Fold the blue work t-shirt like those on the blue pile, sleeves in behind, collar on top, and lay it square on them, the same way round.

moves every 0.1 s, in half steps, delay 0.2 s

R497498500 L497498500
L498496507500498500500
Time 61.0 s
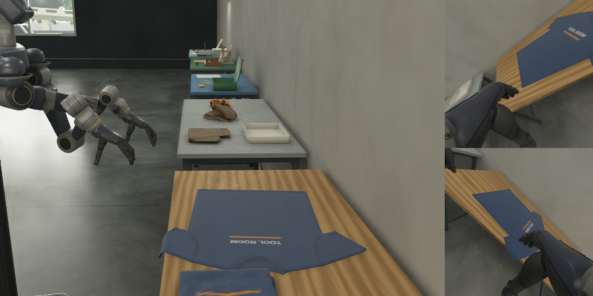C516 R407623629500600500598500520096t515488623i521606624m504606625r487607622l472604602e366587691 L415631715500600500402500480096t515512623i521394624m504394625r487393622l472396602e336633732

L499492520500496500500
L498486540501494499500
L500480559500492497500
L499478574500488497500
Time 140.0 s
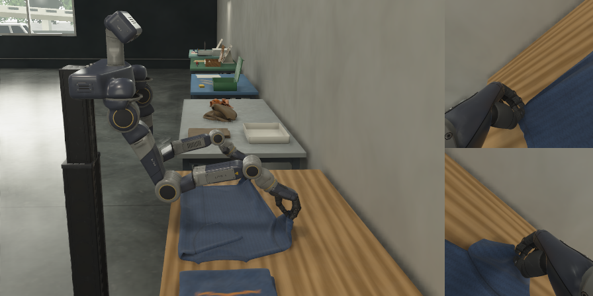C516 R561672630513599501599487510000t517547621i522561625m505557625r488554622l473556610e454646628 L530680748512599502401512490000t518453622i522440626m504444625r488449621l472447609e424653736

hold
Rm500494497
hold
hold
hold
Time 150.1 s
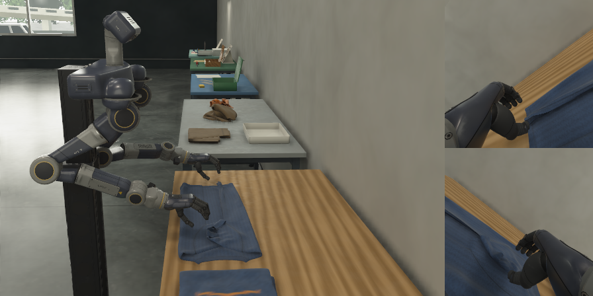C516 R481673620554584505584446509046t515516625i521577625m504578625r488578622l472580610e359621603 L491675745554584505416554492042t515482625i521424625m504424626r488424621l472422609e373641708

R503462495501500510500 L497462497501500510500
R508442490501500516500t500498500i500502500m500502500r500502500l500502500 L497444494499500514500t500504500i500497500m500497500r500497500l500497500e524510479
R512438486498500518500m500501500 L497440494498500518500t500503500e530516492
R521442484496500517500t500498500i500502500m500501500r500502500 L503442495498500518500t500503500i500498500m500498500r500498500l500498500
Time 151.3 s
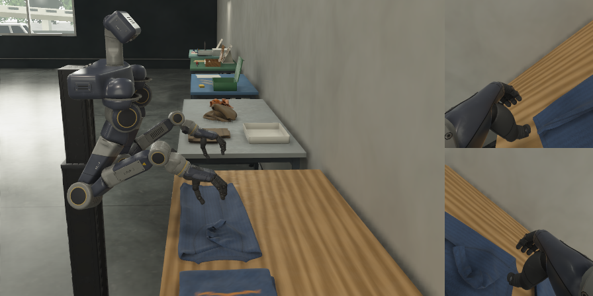C516 R494647610529596502595471508054t515512625i521581625m504581625r487582622l472584609e391649610 L495649742529596502405529492054t515488625i521419625m504419626r488418621l472416609e397653718

R524474484499502511500t500499500i500501500m500501500r500501500l501501500e653498596 L509470495498502510500t500501500r500499500
R529468482499502514500e659476572 L512466495498500513500
R538462477499502514500t500499500i500501500m500501500r500501500l500501500e653462542 L514460495499500514500t500501500i500499500m500499500r500499500l500499500
R540462475498500513500r500501500l500501500e629456518 L516460494501502513500
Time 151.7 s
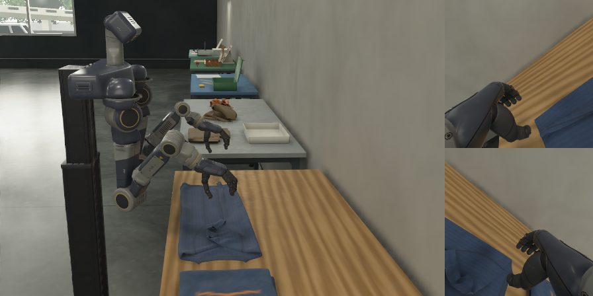C516 R501642606521598502598479507057t515511625i521583625m504583625r487583622l472585609e424654629 L497642741521598502403521493057t515489625i521417625m504417626r488417621l472414609e412655726

R534466478498500510500t500499500m500501500e599460505 L513464494499502511500t500501500r500499500
R522472483498502507500 L507472496500502508500
R512480489498502504500 L503480497500502506500
R504490496500500503500
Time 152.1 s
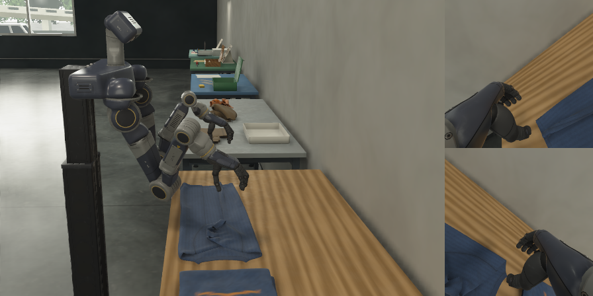C516 R509634602511599501599489507059t515510625i521584625m504584625r487584622l472587609e452646635 L501634740511599501401511493058t515490625i521416625m504416626r488416621l472413609e430652735

L499496499
hold
hold
hold
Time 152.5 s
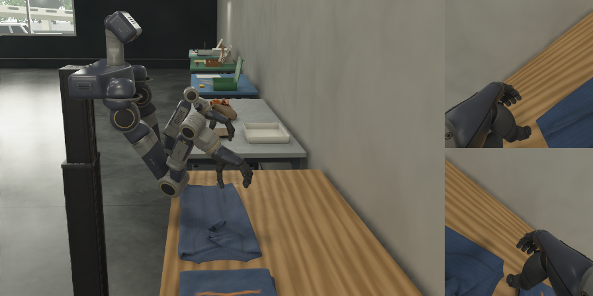C516 R511632600508600501599492507059t515510625i521584625m504584625r487584622l472587609e458643634 L501632739509600501401509494059t515490625i521416625m504416626r488416621l472413609e435650737

hold
B500500503
B499498511
B498496523
L497498500 B497495534
B496494545
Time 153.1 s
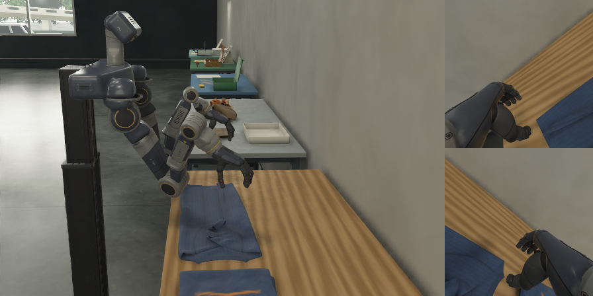C516 R512632602508600501599492508059t515510625i521584625m504584625r487584622l472587609e458643635 L500632741509600501401509492059t515490625i521416625m504416626r488416621l472413609e434650737

B495492554
B494490562
R499498499 B494489568
B494489573
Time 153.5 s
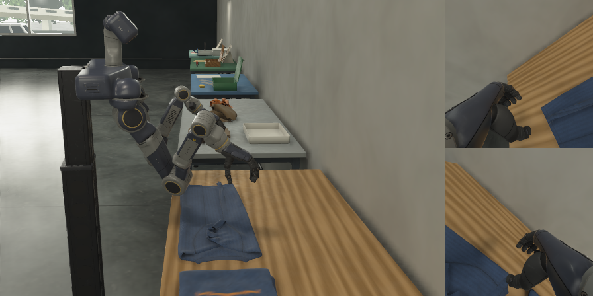C516 R518632614508600502597492521059t515510625i521584625m504584625r487584622l472587609e461643640 L489632751509600502403509480059t515490625i521416625m504416626r488416621l472413609e424650739

B494488576
B493488578
B493488578
B494488576
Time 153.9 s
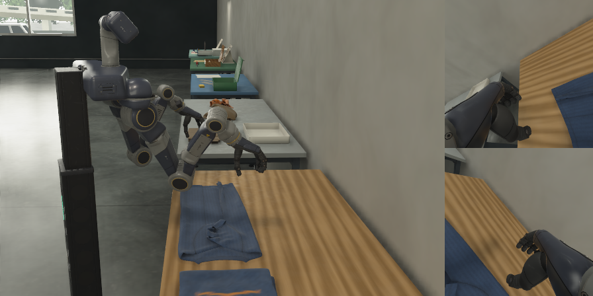C516 R526632637508600504591492541059t515510625i521584625m504584625r487584622l472587609e464643650 L468632764508600504409509459059t515490625i521416625m504416626r488416621l472413609e407650738

B494489572
B494490567
B495491561
B496492552
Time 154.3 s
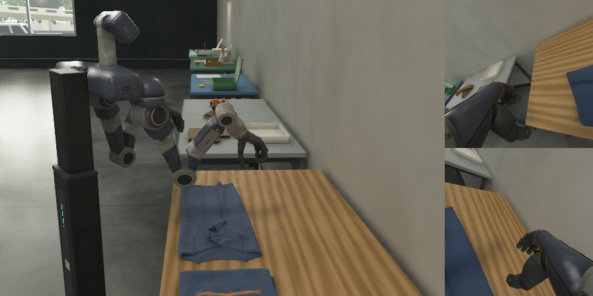C516 R528632662507600505579492561059t515510625i521584625m504584625r487584622l472587609e465643661 L442632773507600506421509439059t515490625i521416625m504416626r488416621l472413609e389650734

B496493542
B497495532
B498497522
B499499510
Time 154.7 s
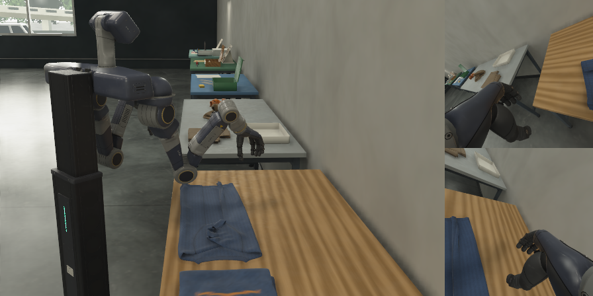C516 R526632680506600506568492573059t515510625i521584625m504584625r487584622l472587609e464643669 L424632775506600507432509427059t515490625i521416625m504416626r488416621l472413609e378650728

hold
hold
hold
hold
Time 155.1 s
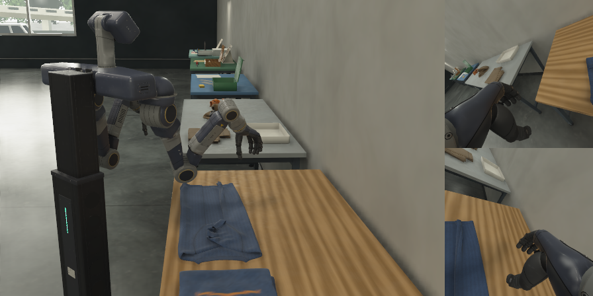C516 R525632685505600506565492576059t515510625i521584625m504584625r487584622l472587609e464643671 L419632775506600507435509425059t515490625i521416625m504416626r488416621l472413609e375650727

R495502507500496500500 L505502493500498500500
R493506519500490500500 L512506486500494500500
R491512535499484501500 L521510478499492499500
R489514548499480501500 L528514472497490500500
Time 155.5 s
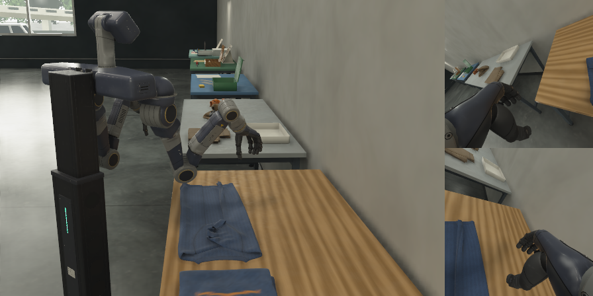C516 R525632686505600506563492577059t515510625i521584625m504584625r487584622l472587609e464643670 L420632775505600507436509424059t515490625i521416625m504416626r488416621l472413609e375650726

R486516556499476501500m500499500 L533518468497486500500
R485518559499472501500m501500500r500499500l500499500 L534520466497484500500m500501500l500501500
R484520560499470501500t501505500i500497500m500499500 L536520465497484500500
R484520563499470501500t500499500i499500500m500500501 L537520464496482498500r500501500
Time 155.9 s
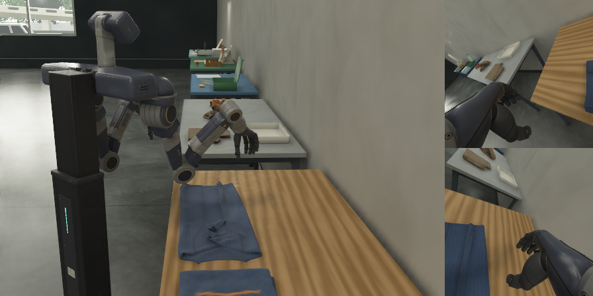C516 R523636697503600506550494586059t515509625i521584625m504584625r487584622l472587609e462643671 L427636769505600506443507418059t515490625i521416625m504416626r488416621l472413609e375652722

R484520563500470503500t500504500i500497500m500498500 L540520464496482498500t500499500i500501500
R484520563500470503500t500499500i500501500m500499500 L540520464497484500500t500501500i499500500
R482520564499470501500 L539522462497484500500t500496500i499503500m500501500
R484518566499470501500i500501500l500499500 L537520464496484498500t500499500i500501500
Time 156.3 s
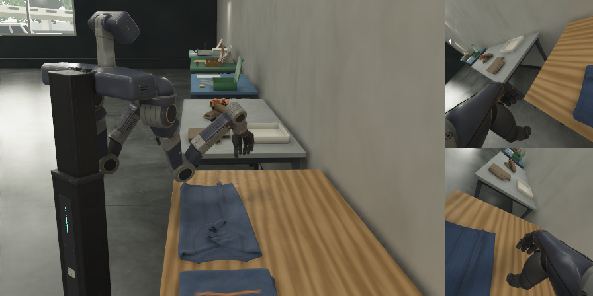C516 R519640711500600504529496596055t515512625i521582625m504583625r487584622l472586609e461643672 L435640761505600504454506411058t515490625i521417625m504417626r488416621l472414609e377652719

R484520566499470501500e504484523 L537520464496484498500t500496500i500502500
R482520564499470501500t500501500r500499500e503482524 L539522462497484500500t500500499i500499500r500501500l500501500
R484522563499470501500 L540522464497482500500
R483522561499470501500t500500499 L539522465497482500500t500501500i500499500
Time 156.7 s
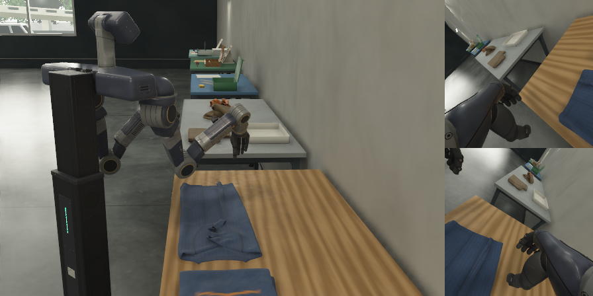C516 R516645725497600502506498600057t515511625i521583625m504583625r487584622l472585609e462640676 L444645753505600502466503406054t515488625i521418625m504418626r488417621l472415609e380652718

R484526557500470503500i500499500m500499500 L534528469496484498500
R484532552500472503500 L531532472496484498500i500501500
R485538543499480501500 L528540477497488500500
R484546533500486500500t500500501 L524546484497492500500
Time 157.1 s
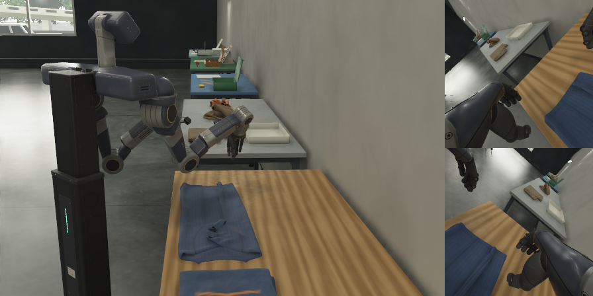C516 R513651739495600500483500599056t515511624i521582625m504582625r487583622l472585609e464636680 L452651747505600500478501402056t515488624i521418625m504418626r488417621l472416609e384651718

R484552525501492499500 L518554490499494499500
R485558516501496499500 L514558495500496500500
R485558511500498500500 L511558498500498500500
R488556508500498500500 L508556500500498500500
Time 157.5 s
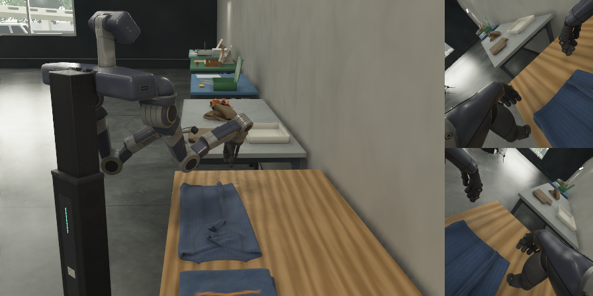C516 R510662746495600498474500597056t515511625i521582625m504582625r487583622l472585609e464636681 L458662744505600499485500401055t515488624i521418625m504418626r488417621l472416609e384652716

R491544505 L507544502
R493530501501498499500 L503530500
R494514500 L500514500
hold
